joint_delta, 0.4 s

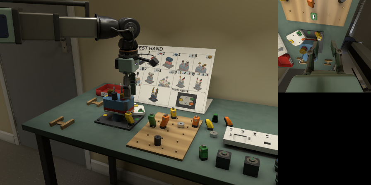R joints 44 86 82 92 0 -86 36, 507 -437 161, 0 0 -100, -98 -18 0, 38. Torso joints 706. Base. Camera -176 -850 456, 82 45 -35, 47 -88 -2

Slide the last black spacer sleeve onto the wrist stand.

R581461529528497536485500 B500500500
